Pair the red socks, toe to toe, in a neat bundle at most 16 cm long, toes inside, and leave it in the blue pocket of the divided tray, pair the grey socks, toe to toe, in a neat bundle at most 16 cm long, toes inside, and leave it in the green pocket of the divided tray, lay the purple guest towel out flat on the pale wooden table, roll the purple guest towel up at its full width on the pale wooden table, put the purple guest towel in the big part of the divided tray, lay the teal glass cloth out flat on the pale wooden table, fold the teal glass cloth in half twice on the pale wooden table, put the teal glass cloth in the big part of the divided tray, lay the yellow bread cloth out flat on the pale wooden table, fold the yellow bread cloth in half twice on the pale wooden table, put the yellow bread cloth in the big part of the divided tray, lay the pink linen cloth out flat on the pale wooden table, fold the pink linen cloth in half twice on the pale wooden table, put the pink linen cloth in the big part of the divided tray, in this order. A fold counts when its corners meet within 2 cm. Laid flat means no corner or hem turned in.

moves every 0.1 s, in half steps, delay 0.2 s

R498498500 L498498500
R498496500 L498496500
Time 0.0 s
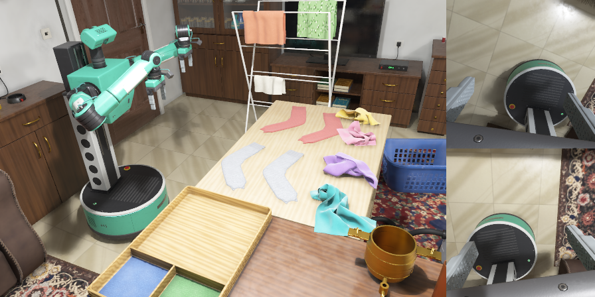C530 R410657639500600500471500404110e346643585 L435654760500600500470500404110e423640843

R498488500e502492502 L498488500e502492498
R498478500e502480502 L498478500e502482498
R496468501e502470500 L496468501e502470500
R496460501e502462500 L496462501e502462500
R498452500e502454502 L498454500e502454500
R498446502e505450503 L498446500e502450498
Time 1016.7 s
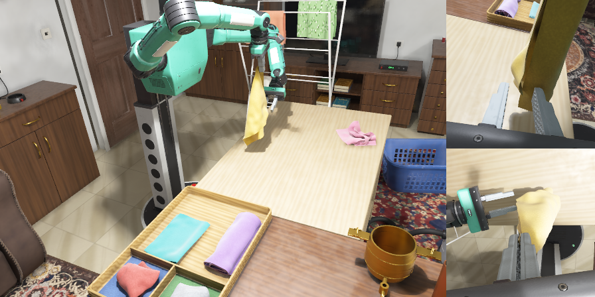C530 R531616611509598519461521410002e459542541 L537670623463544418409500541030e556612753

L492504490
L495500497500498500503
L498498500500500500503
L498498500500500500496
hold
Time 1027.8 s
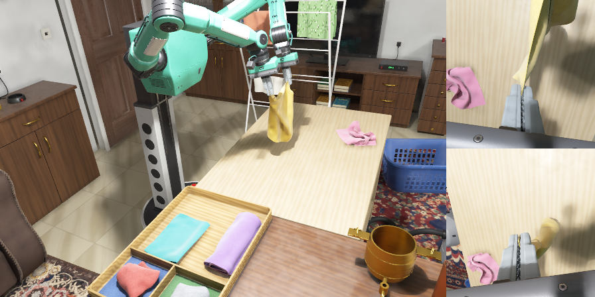C530 R535630575525596489411527536002e450539537 L563636623521597485415525546002e552545716

R503502497500510498500 L503488497507500492500
hold
R498498500
hold
hold
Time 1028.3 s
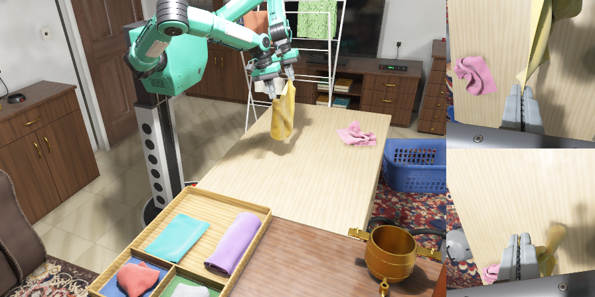C530 R537632574524596485416528545002e452541536 L565633622527596491417528548002e551542712

hold
hold
R498498502 L500498502
hold
hold
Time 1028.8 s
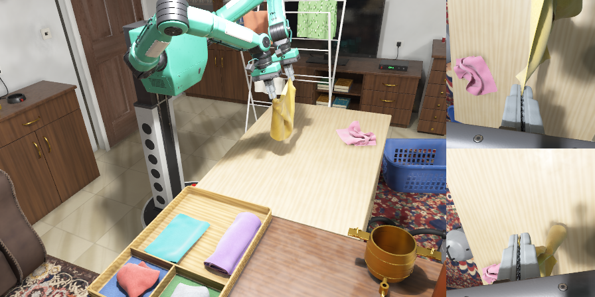C530 R537632574524596485416528545002e452541536 L565633622527596491417528548002e551542712

hold
hold
hold
hold
hold
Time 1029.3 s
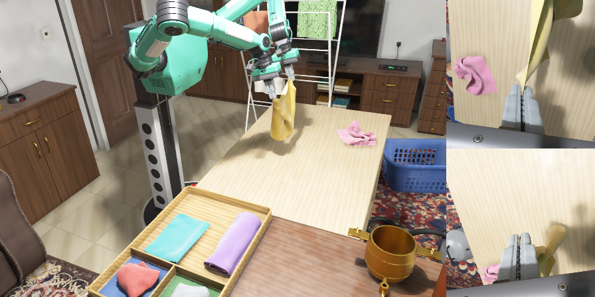C530 R537632574524596485416528545002e452541536 L565633622527596491417528548002e551542712

R498500498502502500500 L499500504
R495504495 L498500509e510518510
R492504491 L498502511498500500500e514526516
R492504491 L501504512e515526515
R494504493 L503502512e511520512
R494506493 L503500512500500500500
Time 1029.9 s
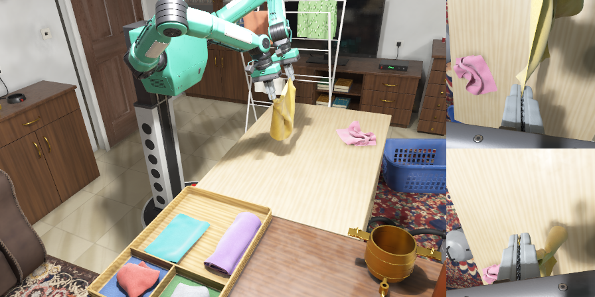C530 R536633572525596486416528546002e451542535 L566633623527596490417528548002e553546715

R494506493 L501502512
R494502491502502500500 L501500512
L502500510
R495500497
hold
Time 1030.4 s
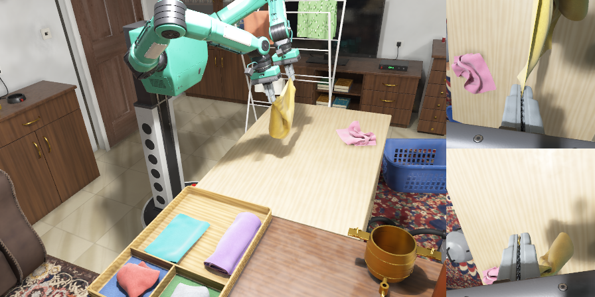C530 R535634570525596487416528547002e449543533 L567634626527596490417528548002e553547718

hold
hold
hold
hold
hold
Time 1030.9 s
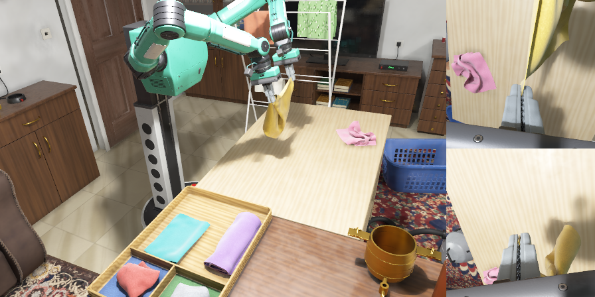C530 R535635570524596487416528547002e449543533 L567634626527596490417528548002e553547718

hold
hold
hold
hold
hold
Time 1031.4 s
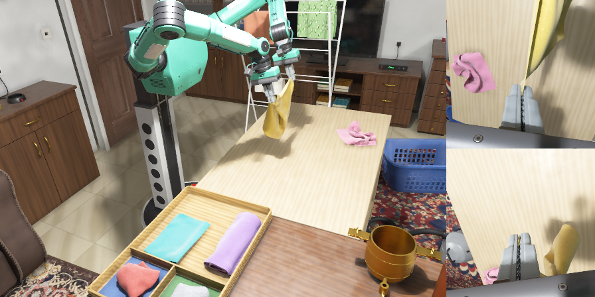C530 R535635570524596487416528547002e449543533 L567634626527596490417528548002e553547718

hold
hold
hold
hold
R498498500500498500500 L497498503500498500500
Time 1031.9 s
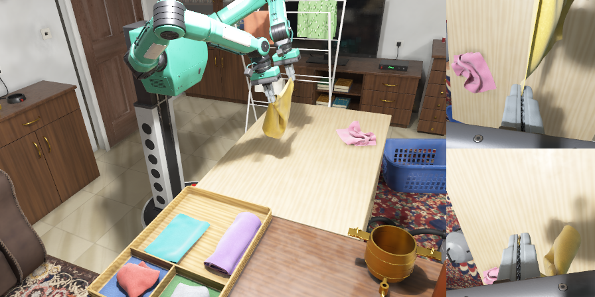C530 R535635570524596487416528547002e449543533 L567634626527596490417528548002e553547718

R502496502500494500500 L489498506500494500500
R509496502500488502500 L482498512498488500500
R517496503500480502500 L473498518498480502500
R524496505500474502500 L466496524498474502500
R524496507500472500500 L462496524498472502500e492484502
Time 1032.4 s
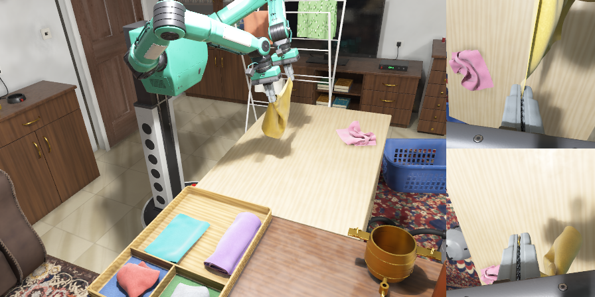C530 R537634570524596489413527542002e450545532 L565634628527596491414528542002e553546719

R525494511500472500500 L462496524497472503500e490484502
R523494513500472502500 L460498525497472503500
R524494515498470502500 L461498527498470502500
R522498518498470502500 L462498524499472504500
R521498520500470502500 L462498522499472504500
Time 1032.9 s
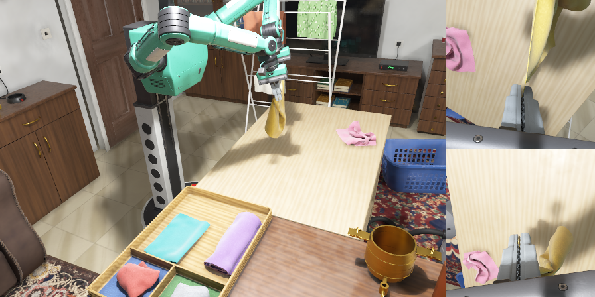C530 R544633572525597495405525519002e454549532 L555634634526596496405526519002e550542721

R519498523500470502500 L461496521498470502500
R517496523500470502500e524514509 L459496521498470502500e491484494
R518496525500472502500 L458498521499472504500e491484496
R518496529498472502500 L456498522499472504500
R519496533498470502500 L455498520499470504500
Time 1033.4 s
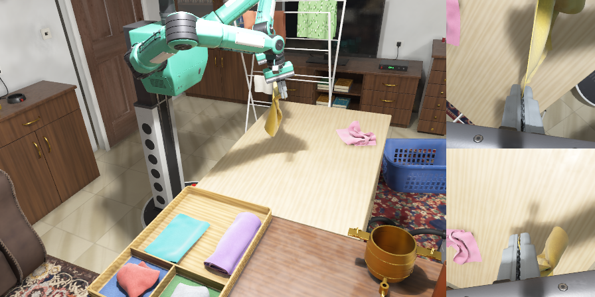C530 R549633577523597501403523492002e459553534 L546633640524597501403524493002e548538721

R522494534498470502500 L457496517499470504500
R520496535499470504500 L457494517499470504500
R518496537499472504500 L456494515499472504500
R519498539498472502500 L458496515499472504500
R519498539498472502500 L460498513499472504500e490488490
